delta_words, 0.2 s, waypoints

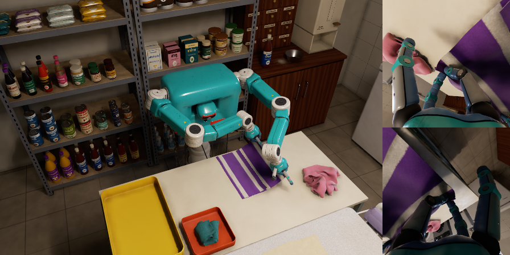R 347 1233 1342, 44 88 17, 82 -47 32, 0, tips 0 -4 123, 75 0 122, 0 9 125, -76 0 121. L 443 1235 1096, 44 88 17, -82 47 -32, 0, tips 0 4 123, 76 0 122, 0 -8 124, -75 0 122. Base. Camera 1307, -1 64 76, 100 2 0

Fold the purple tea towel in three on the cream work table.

R right 14 up 16 away 7 tipaway 2 tipright 3t500515491i500500500m500475483r500500500 L right 14 up 16 away 5 tipaway 2 tipright 3t500485490i500500500m500522486r500500500 B500500500
